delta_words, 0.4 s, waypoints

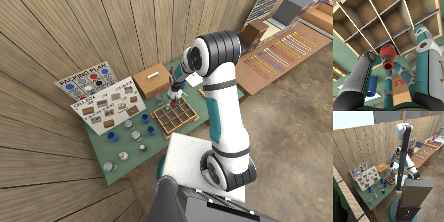R 58 832 482, 0 100 0, -62 0 79, 19, tips 0 -18 146, 89 -29 145, 10 14 147, -10 14 146, -100 -33 140. Base. Camera 965, 0 90 43, 100 0 0

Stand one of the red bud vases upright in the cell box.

R down 10 away 1 close 15t500512494i500500500m493491494r508492494l499500500
